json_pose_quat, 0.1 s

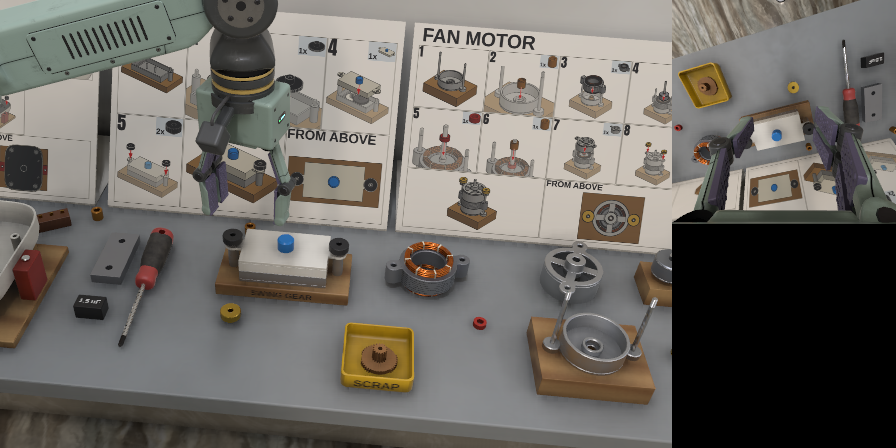R 609 -353 180, 0 0 -100, 43 90 0, 70. Camera -65 -363 686, 78 -11 -62, -10 -99 5
{"arm": {"position": [0.609, -0.353, 0.180], "rotation": [0.000, -0.219, -0.976, 0.001], "gripper": 0.070}}

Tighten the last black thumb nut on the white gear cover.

{"done": true}
